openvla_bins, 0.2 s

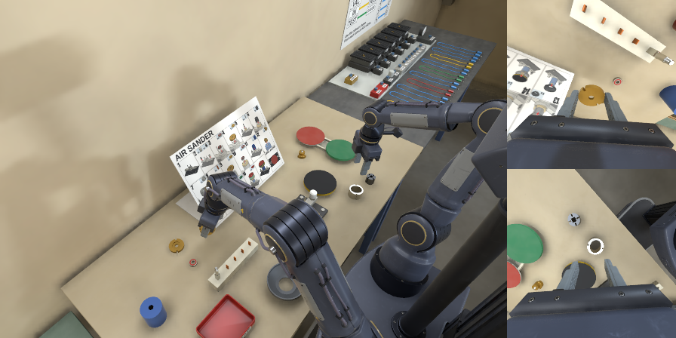R 372 -11 1157, 0 70 72, 16 71 -69, 48. L -139 176 1025, -27 60 75, -31 69 -66, 49. Base. Camera 969, -1 -70 -72

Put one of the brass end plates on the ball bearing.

159 117 145 127 143 145 124 161 113 129 128 117 117 87 128 128 128
